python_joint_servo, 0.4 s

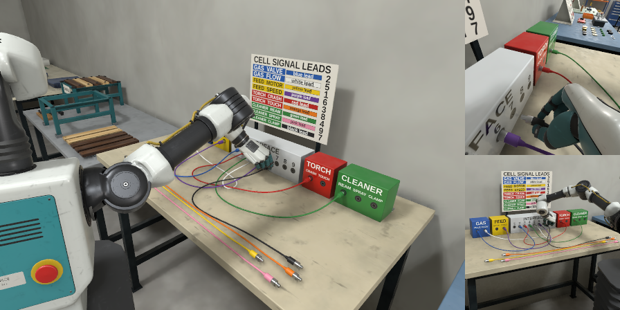R joints -29 119 64 -94 83 -22, 370 -710 58, 17 -47 -86, -94 -34 0, 2, tips 16 36 124, 16 60 125, 6 45 62, -10 43 56, -22 41 51. Torso joints 217. Base. Camera -548 -179 587, 84 -35 -42, -38 -92 1
arm.servo_j([-0.503, 2.080, 1.111, -1.642, 1.443, -0.384])
arm.gripper.move(0.002)
arm.move_thumb(0.016, 0.036, 0.124)
arm.move_index(0.016, 0.060, 0.125)
arm.move_middle(0.006, 0.045, 0.062)
arm.move_ring(-0.010, 0.043, 0.056)
arm.move_little(-0.022, 0.041, 0.051)
torso.move(0.217)
base.move(0.000, 0.000, 0.000)

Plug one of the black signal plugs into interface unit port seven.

arm.servo_j([-0.524, 2.087, 1.083, -1.626, 1.428, -0.402])
arm.gripper.move(0.000)
arm.move_thumb(0.016, 0.046, 0.121)
arm.move_index(0.018, 0.048, 0.121)
arm.move_middle(0.006, 0.046, 0.062)
arm.move_little(-0.021, 0.041, 0.052)
